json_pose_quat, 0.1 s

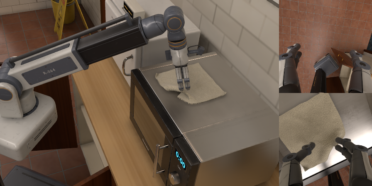R 270 -751 1238, 4 -24 -97, -93 -36 5, 53, tips 0 -36 145, 12 34 146, -12 34 146. L 439 634 1224, 13 15 -98, 76 -65 0, 126, tips 0 74 145, 12 -73 147, -12 -73 146. Camera -647 -933 1982, 70 27 -66, 39 -92 4
{"right": {"position": [0.270, -0.751, 1.238], "rotation": [0.089, 0.820, -0.559, 0.087], "gripper": 0.053, "thumb": [0.000, -0.036, 0.145], "index": [0.012, 0.034, 0.146], "middle": [-0.012, 0.034, 0.146]}, "left": {"position": [0.439, 0.634, 1.224], "rotation": [0.042, -0.902, -0.419, -0.092], "gripper": 0.126, "thumb": [0.000, 0.074, 0.145], "index": [0.012, -0.073, 0.147], "middle": [-0.012, -0.073, 0.146]}}

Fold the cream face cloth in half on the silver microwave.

{"right": {"position": [0.270, -0.751, 1.237], "gripper": 0.059, "thumb": [0.000, -0.040, 0.145], "index": [0.012, 0.039, 0.146], "middle": [-0.012, 0.039, 0.146]}}
